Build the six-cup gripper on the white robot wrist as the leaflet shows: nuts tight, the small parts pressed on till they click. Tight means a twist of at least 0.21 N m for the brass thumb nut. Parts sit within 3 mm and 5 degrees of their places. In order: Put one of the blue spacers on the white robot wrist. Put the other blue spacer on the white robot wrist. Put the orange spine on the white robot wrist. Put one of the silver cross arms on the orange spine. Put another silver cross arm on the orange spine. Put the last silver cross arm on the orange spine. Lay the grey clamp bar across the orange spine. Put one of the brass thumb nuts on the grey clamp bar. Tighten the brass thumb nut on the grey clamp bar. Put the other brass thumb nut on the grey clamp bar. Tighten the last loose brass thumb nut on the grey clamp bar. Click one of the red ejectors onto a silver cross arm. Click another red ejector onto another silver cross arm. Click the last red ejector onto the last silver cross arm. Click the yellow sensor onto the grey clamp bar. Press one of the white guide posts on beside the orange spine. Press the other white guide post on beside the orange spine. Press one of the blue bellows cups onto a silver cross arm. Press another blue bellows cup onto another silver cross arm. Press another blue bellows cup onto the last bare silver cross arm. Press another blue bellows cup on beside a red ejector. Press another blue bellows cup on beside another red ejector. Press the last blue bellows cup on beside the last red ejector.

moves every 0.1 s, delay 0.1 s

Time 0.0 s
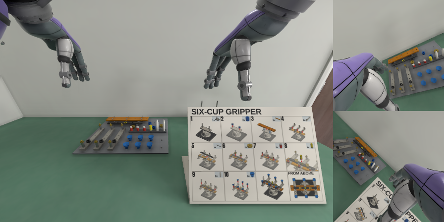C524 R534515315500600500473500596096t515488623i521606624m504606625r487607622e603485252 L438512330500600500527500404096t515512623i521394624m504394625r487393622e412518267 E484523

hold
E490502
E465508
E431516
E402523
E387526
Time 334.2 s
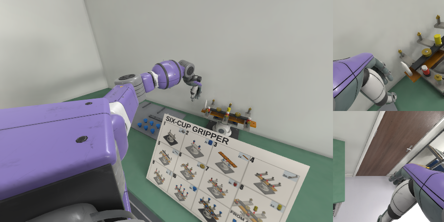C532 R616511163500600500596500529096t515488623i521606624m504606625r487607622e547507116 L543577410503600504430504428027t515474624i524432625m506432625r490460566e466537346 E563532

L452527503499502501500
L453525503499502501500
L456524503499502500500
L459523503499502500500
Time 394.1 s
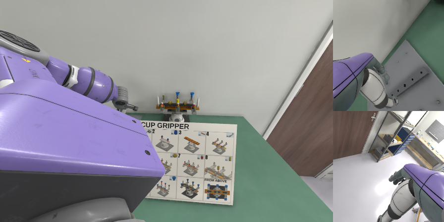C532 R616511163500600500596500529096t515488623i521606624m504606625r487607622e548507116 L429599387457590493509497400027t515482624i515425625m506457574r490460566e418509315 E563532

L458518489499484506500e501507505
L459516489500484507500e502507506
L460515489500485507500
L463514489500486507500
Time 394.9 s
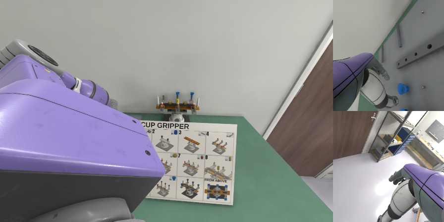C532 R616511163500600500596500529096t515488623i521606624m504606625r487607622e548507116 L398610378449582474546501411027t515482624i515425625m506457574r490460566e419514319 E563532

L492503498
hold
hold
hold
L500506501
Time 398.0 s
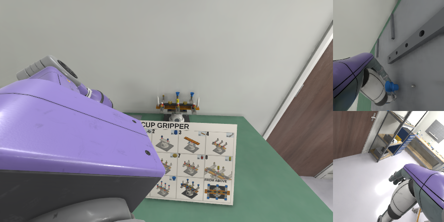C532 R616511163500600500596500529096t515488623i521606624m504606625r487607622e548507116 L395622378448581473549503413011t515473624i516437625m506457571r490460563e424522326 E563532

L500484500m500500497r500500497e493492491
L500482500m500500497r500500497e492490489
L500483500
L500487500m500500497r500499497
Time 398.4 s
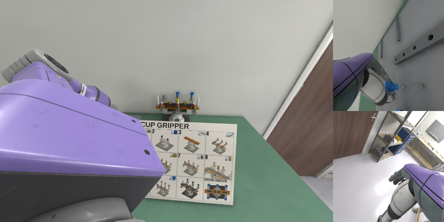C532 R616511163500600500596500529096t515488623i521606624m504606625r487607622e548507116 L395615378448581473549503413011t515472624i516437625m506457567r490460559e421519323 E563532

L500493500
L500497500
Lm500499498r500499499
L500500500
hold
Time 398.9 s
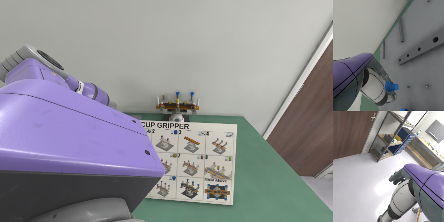C532 R616511163500600500596500529096t515488623i521606624m504606625r487607622e548507116 L395613378448581473549503413011t515472624i516437625m507456564r490458556e420517321 E563532

hold
L506497504500503498500
L514494508500507496500
L520490512499511495500
L524489514499513494500
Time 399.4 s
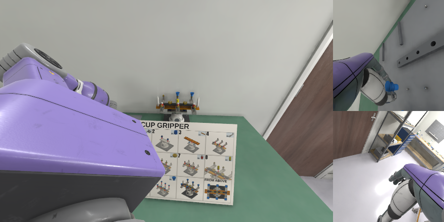C532 R616511163500600500596500529096t515488623i521606624m504606625r487607622e548507116 L398611380449582475546501411011t515472624i516437625m507456563r490458556e420516320 E563532

L526487517499515493500
L528487517499516493500
L529486518500516493500
L530487518500516493500e497498496
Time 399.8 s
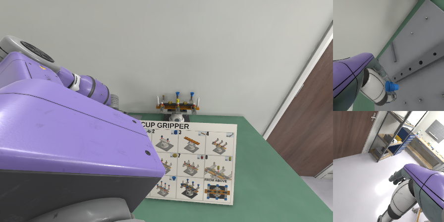C532 R616511163500600500596500529096t515488623i521606624m504606625r487607622e548507116 L408606386452586484526496404011t515472624i516437625m507456563r490458556e419512318 E563532

L529488518500517494500e497499497
L529487518500517494500t503482495r500499500e499499498
L530487519500517495500
L529487518501517495500
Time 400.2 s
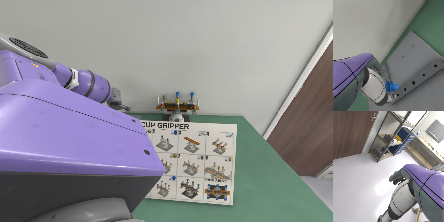C532 R616511163500600500596500529096t515488623i521606624m504606625r487607622e548507116 L421601394457590495502495400011t515472624i516437625m507456563r490458556e418511317 E563532

L529487518501517496500
L529487518501517496500
L529487519501517497500
L529487519502517497500
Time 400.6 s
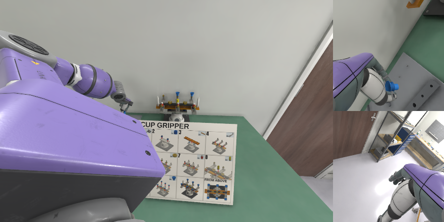C532 R616511163500600500596500529096t515488623i521606624m504606625r487607622e548507116 L434596402463593505477496403011t516472624i516437625m507456563r490457556e420511318 E563532

L528487518502517498500
L528487518502518498500
L528487518503518499500
L529488518503517499500
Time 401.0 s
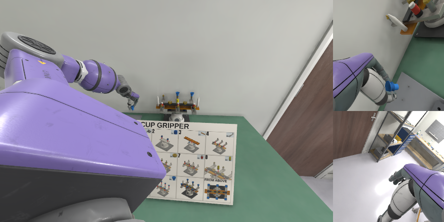C532 R616511163500600500596500529096t515488623i521606624m504606625r487607622e548507116 L446590411468593516453500411011t516472624i516437625m507456563r490457556e422511321 E563532

L529487518503517500500
L529487519503518500500
L528487518503518501500
L529487518504518501500
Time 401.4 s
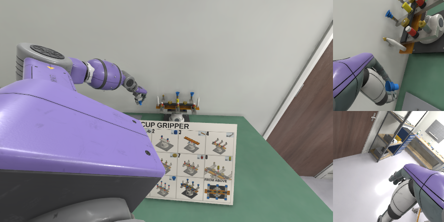C532 R616511163500600500596500529096t515488623i521606624m504606625r487607622e548507116 L458585418474593527433503426011t516472624i516437625m507456563r490457556e424517325 E563532

L529487517504517502500
L530487518505517503500
L528487518505516503500
L527488518505516503500
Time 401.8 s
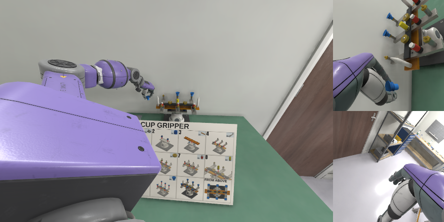C532 R616511163500600500596500529096t515488623i521606624m504606625r487607622e548507116 L470579426480590538417504445011t516472624i516437625m507456563r490457556e429524330 E563532

L526488516504515503500
L525490515504514503500
L524491515505513504500
L523492515505513504500
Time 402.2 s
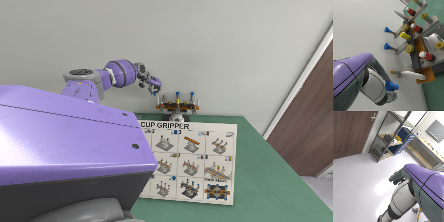C532 R616511163500600500596500529096t515488623i521606624m504606625r487607622e548507116 L482574433485587547407503464011t516472624i516437625m507456563r490457556e438532337 E563532

L522493514505513505500
L522496514505512505500
L519501512504510504500
L514506509503507503500
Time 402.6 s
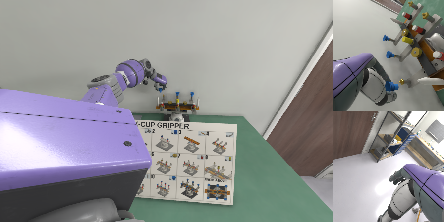C532 R616511163500600500596500529096t515488623i521606624m504606625r487607622e548507116 L491571440490583555402499483011t516472624i516437625m507456563r490457556e451537342 E563532

L508508505
L503509502501501501500
L500507501
L500504501
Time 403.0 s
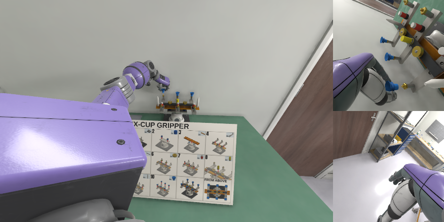C532 R616511163500600500596500529096t515488623i521606624m504606625r487607622e547507116 L495574442491581558401497489011t516472624i516437625m507456563r490457556e458539344 E563532

L501502500
hold
hold
hold
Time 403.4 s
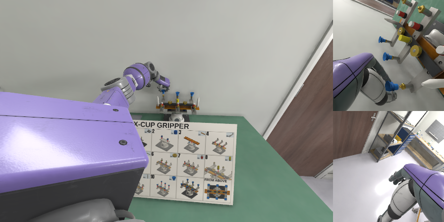C532 R616511163500600500596500529096t515488623i521606624m504606625r487607622e548507116 L495576443491581558401497489011t516472624i516437625m507456563r490457556e458540344 E563532

L499501500
L499502499
L499504499
L499505500
L500505500
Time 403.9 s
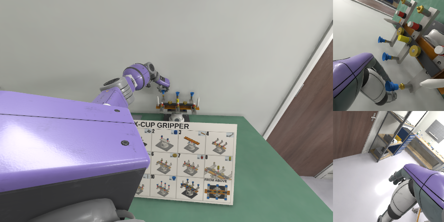C532 R616511163500600500596500529096t515488623i521606624m504606625r487607622e548507116 L495577442491581558401497489011t516472624i516437625m507456563r490457556e457540344 E563532

L501504500
L500503500
L500502500
hold
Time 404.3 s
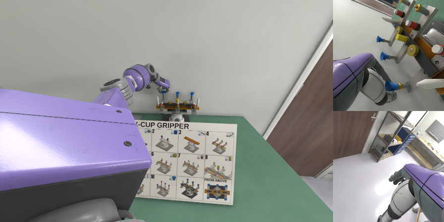C532 R616511163500600500596500529096t515488623i521606624m504606625r487607622e548507116 L495578442491581558401497489011t516472624i516437625m507456563r490457556e457541344 E563532

hold
hold
Lt501486496i502512496
Lt500495499i500504499
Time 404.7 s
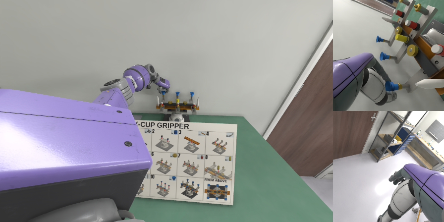C532 R616511163500600500596500529096t515488623i521606624m504606625r487607622e548507116 L495578442491581558401497489011t516472624i515437625m507456563r490457556e457541344 E563532

Lt500501500i500499500
Lt500502500i500499500
Lt500502500i500499500
Lt500502500i500498500
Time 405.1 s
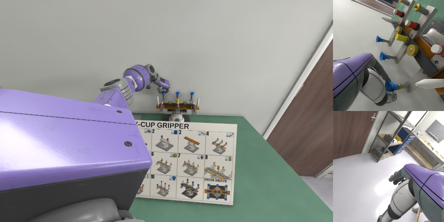C532 R616511163500600500596500529096t515488623i521606624m504606625r487607622e548507116 L495578442491581558401497489014t516474624i515435625m507456563r490457556e457541344 E563532

Lt500505500i500494500m500500502r500501501
Lt500505500i500493500m500501506r500501505
Lm500502507r500501505
Lm500501507r500501505
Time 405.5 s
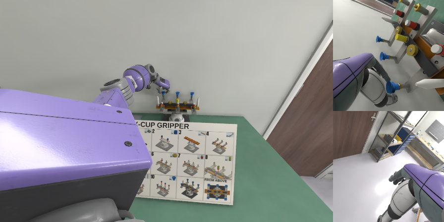C532 R616511163500600500596500529096t515488623i521606624m504606625r487607622e548507116 L495578442491581558401497489021t516478624i515429625m507456566r490458558e457541344 E563532

Lm500500505r500501505
L500496500500501498500r500501504
L499493500500501497500r500501503
L498491500501501497500m500499501
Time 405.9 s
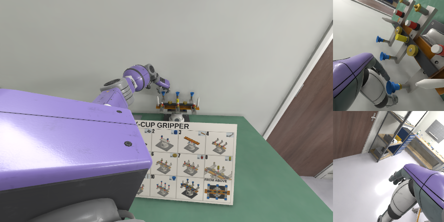C532 R616511163500600500596500529096t515488623i521606624m504606625r487607622e548507116 L495578442492581558401498490023t516480624i515427625m507457573r490459565e457541344 E563532

L498491500501501497500
L499493500
L500496500500500498500
hold
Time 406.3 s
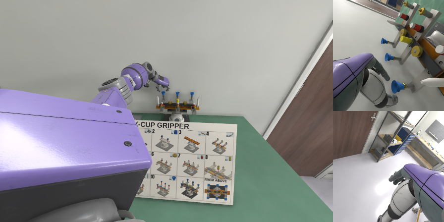C532 R616511163500600500596500529096t515488623i521606624m504606625r487607622e548507116 L495574442496581559400502491023t516480624i515427625m507456574r490460566e456540344 E563532

hold
hold
L500499500t500495500i500505500
L501499500t499489500i500511500
L501500500t499489500i500511500
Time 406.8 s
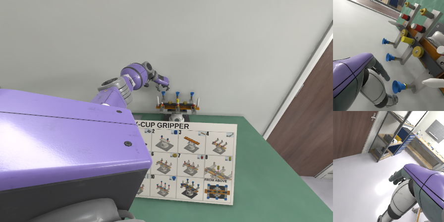C532 R616511163500600500596500529096t515488623i521606624m504606625r487607622e548507116 L495574442497581559400503491022t516479624i515428625m507456574r490460566e456540344 E563532

L500502500t500489500i501510500
Lt501493498i501508498m500500499r500500499
L499501500t500501500i500502500m499500500r500499500
L500502500t499500500i499500500r500500501
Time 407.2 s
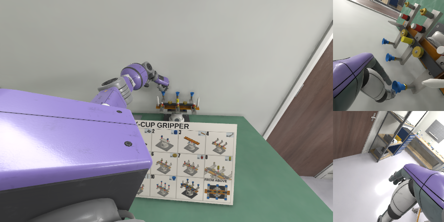C532 R616511163500600500596500529096t515488623i521606624m504606625r487607622e548507116 L495574442497581559400503491002t515465624i516441625m507456574r490460566e456540344 E563532

L501504501t501490497i502510497m500500499r500500499
L501506500t500500501i500501500m500500501r500501500
L500507500t500498500i500502500m500501500r500500499
L499508499t501493498i501506498m500500498r500499498
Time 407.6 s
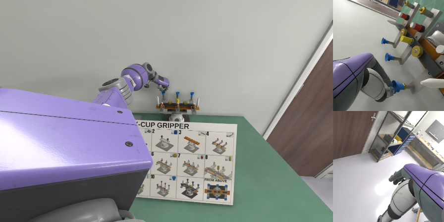C532 R616511163500600500596500529096t515488623i521606624m504606625r487607622e547507116 L495575443497581559400503491000t515461623i517447623m506456574r490460565e456540344 E563532

L500510500t502488496i502511496m500500497r500500497
L500509500499501501500t502491497i502509497m500500497r500500497
Lt500506502i499494502m500500502r500500503
Li499493502
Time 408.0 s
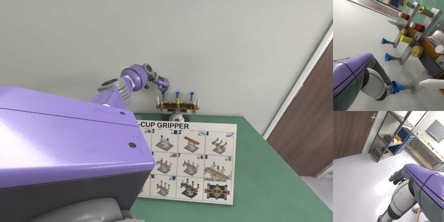C532 R616511163500600500596500529096t515488623i521606624m504606625r487607622e548507116 L495576443498580560401504491000t515458622i517448624m506456571r490460563e455540344 E563532

Li499492503r500500503
Lt501504501i499492502m500500501
L501505501499500501500t501504501i499492502
L502500500499500500500i499491502
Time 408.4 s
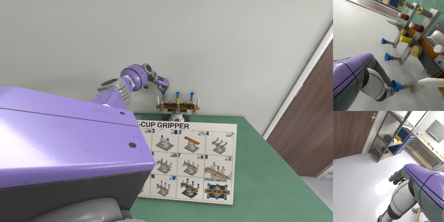C532 R616511163500600500596500529096t515488623i521606624m504606625r487607622e548507116 L495575443498580560400504491000t515463624i516445625m506456574r490460566e455540344 E563532

L504494493498500499500t500500501
L506489484495499498500t500499500i499494501
L509490471490497497500i500502500
L513496461486496497500i500505499
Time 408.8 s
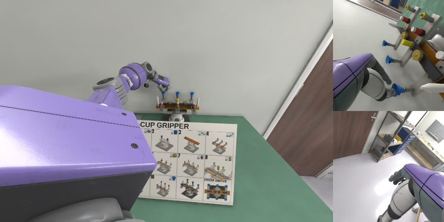C532 R616511163500600500596500529096t515488623i521606624m504606625r487607622e547507116 L496573439498582557401505490003t515465625i515437627m506456574r490460566e451539342 E563532

L516502456484495497500
L516505455483495496500
L515507455482495496500
L514509454482495496500e485491492
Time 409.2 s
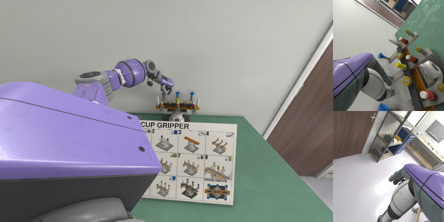C532 R616511163500600500596500529096t515488623i521606624m504606625r487607622e547507116 L502574421499592539402506482000t515464624i516442626m506456574r490460566e441532338 E563532

L514510454483495497500e487494493
L514510457484495497500
L512509464486496498500
L510507469487496498500
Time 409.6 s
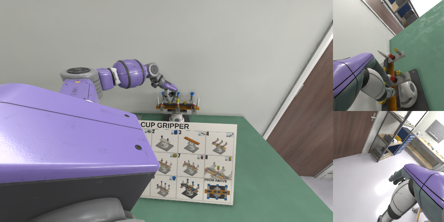C532 R616511163500600500596500529096t515488623i521606624m504606625r487607622e548507116 L508578402501599516404505473000t515464624i516442626m506456574r490460566e435529335 E563532

L508505476490497499500
L506504483493498499500
L504502491
L501501497
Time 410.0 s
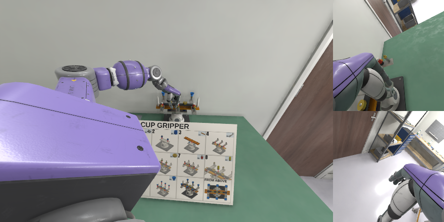C532 R616511163500600500596500529096t515488623i521606624m504606625r487607622e548507116 L512580391502600502405503468000t515464624i516442626m506456574r490460566e434528334 E563532

hold
hold
hold
B502498506
B504495516
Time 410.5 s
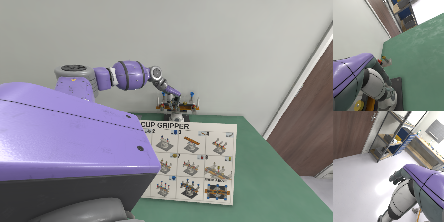C532 R616511163500600500596500529096t515488623i521606624m504606625r487607622e548507116 L512581390503600501405503468000t515464624i516442626m506456574r490460566e433527334 E563532

B507492529
B510489540
B513485551
B515483560
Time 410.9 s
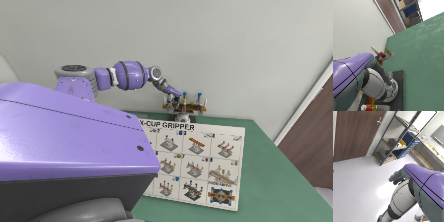C532 R616511163500600500596500529096t515488623i521606624m504606625r487607622e545507115 L512581390503600501405503468000t515464624i516442626m506456574r490460566e435527335 E563532

B516481567
B518480574
L500500500 B520478578
B521478580
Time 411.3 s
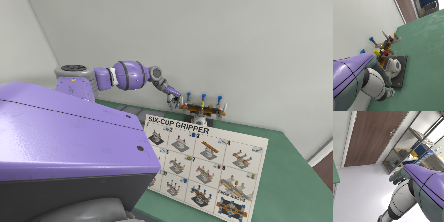C532 R616511163500600500596500529096t515488623i521606624m504606625r487607622e544507115 L512580390503600501405503468000t515464624i516442626m506456574r490460566e436527336 E563532

B521477582
B520478579
B519479577
B519480574
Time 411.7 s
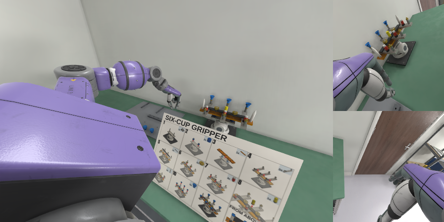C532 R616511163500600500596500529096t515488623i521606624m504606625r487607622e548507116 L512580390503600501405503468000t515464624i516442626m506456574r490460566e433527334 E563532

B517481568
B515483558
B512486550
B509489539
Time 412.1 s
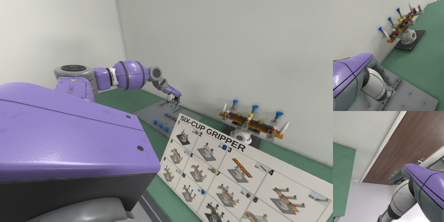C532 R616511163500600500596500529096t515488623i521606624m504606625r487607622e545507115 L512580390503600501405503468000t515464624i516442626m506456574r490460566e434527335 E563532

B506492528
B504496516
hold
hold
